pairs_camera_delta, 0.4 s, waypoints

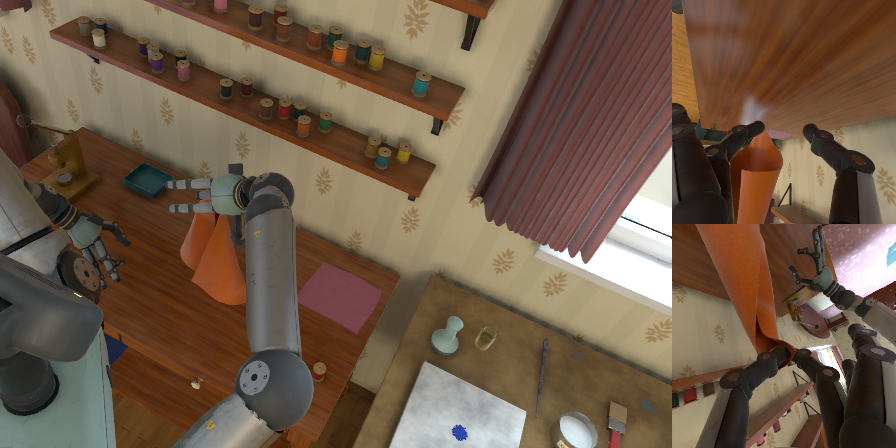R -260 -62 1099, -65 -5 76, -76 11 -64, 0, tips 0 -6 145, 23 78 145, 0 6 149, -23 78 145. L -544 70 1367, 54 53 65, -6 -74 67, 44, tips 0 31 145, 23 -103 129, 0 -30 146, -23 -102 130. Camera 2016, 15 -68 -72

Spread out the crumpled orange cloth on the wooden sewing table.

R: position x=+0 y=+0 z=+0 thumb thumb_x=+0 thumb_y=+12 thumb_z=-5 index index_x=+0 index_y=+0 index_z=+0 middle middle_x=+0 middle_y=-21 middle_z=-11 ring ring_x=+0 ring_y=+0 ring_z=+0 | L: position x=+0 y=+0 z=+0 thumb thumb_x=+0 thumb_y=+0 thumb_z=+0 index index_x=+0 index_y=+0 index_z=+0 middle middle_x=+0 middle_y=+0 middle_z=+0 ring ring_x=+0 ring_y=-1 ring_z=+0
